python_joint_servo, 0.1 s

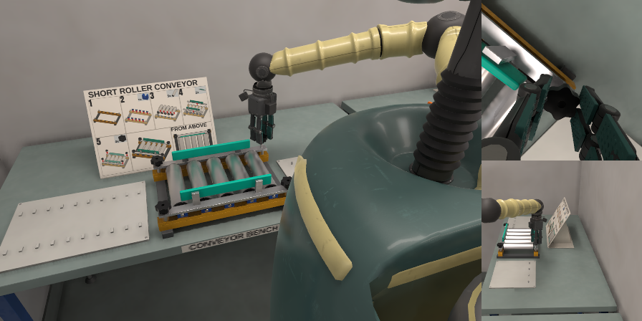R joints 108 33 69 103 -77 -76 -138, 731 -69 117, 0 0 -100, 39 -92 0, 36. Torso joints 603. Base. Camera -157 282 659, 79 -24 -56, -31 -95 -2
arm.servo_j([1.892, 0.583, 1.202, 1.799, -1.343, -1.334, -2.402])
arm.gripper.move(0.036)
torso.move(0.603)
base.move(0.000, 0.000, 0.000)

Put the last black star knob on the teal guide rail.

arm.servo_j([1.893, 0.585, 1.198, 1.806, -1.348, -1.332, -2.396])
arm.gripper.move(0.026)
